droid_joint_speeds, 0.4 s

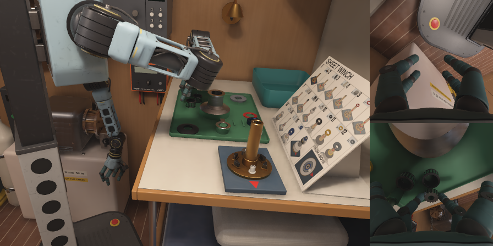R joints 67 13 -75 82 -109 91 38, 472 14 942, -4 10 -99, -89 -45 -1, 112, tips 19 -92 115, 19 92 115, -19 21 133, -19 -22 134. L joints 16 4 -112 16 -96 25 -126, 159 202 462, -20 2 -98, -90 -40 18, 46, tips 19 31 131, 19 -31 131, -19 -31 131, -19 31 131. Torso joints 753. Base. Camera -74 -879 1358, 45 76 -47, 87 -48 5

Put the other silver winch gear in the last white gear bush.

[-0.05, 0.79, 0.27, 0.91, 0.15, 0.30, 0.53, 0.00, 0.000, 0.000, 0.000, 0.000, 0.000, 0.000, 0.000, 0.000, 0.000, 0.000, 0.000, 0.000, -0.02, -0.03, 0.08, -0.07, 0.00, 0.01, -0.08, 0.58, 0.000, 0.000, 0.000, 0.000, 0.000, 0.000, 0.000, 0.000, 0.000, 0.000, 0.000, 0.000, 0.001, 0.000, 0.000, 0.000]
